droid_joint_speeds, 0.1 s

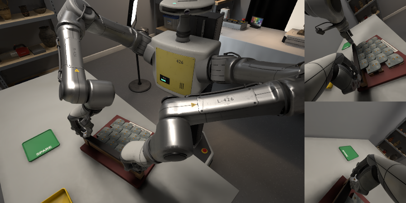R joints 124 32 -116 84 -74 90 -45, 606 -75 82, 1 0 -100, 29 -96 0, 9, tips 17 39 133, 26 63 135, 7 65 135, -12 47 60. L joints 109 75 -102 117 126 -39 -25, 583 179 81, 0 -1 -100, -29 96 -1, 8, tips 17 -39 132, 26 -66 135, 6 -61 134, -11 -47 60. Torso joints 556. Base. Camera 771 408 589, -58 -50 -64, -63 78 -4

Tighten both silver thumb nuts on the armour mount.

[-0.09, -0.15, -0.09, -0.44, 0.47, 0.39, 0.60, 1.00, 0.000, 0.000, 0.000, 0.000, 0.000, 0.000, 0.000, 0.000, 0.000, 0.000, 0.000, 0.000, -0.25, -0.21, 0.40, -0.50, 0.62, -0.76, -1.31, 1.00, 0.000, 0.000, 0.000, 0.002, -0.013, 0.009, 0.000, 0.000, 0.000, 0.000, 0.000, 0.000, -0.010, 0.000, 0.000, 0.00]
